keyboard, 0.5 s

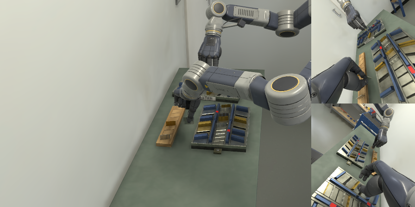R 172 657 1517, 0 100 0, -33 0 -94, 16, tips 15 31 125, 24 62 125, 6 62 125, -10 40 66, -22 39 60. L 56 683 1235, -16 98 7, 5 8 -100, 0, tips 15 -38 124, 17 -50 125, 6 -45 63, -10 -43 56, -22 -42 51. Base. Camera 759, -4 45 89, 100 8 0

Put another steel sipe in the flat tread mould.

L> d86 r1 s4 k2 q5 j7
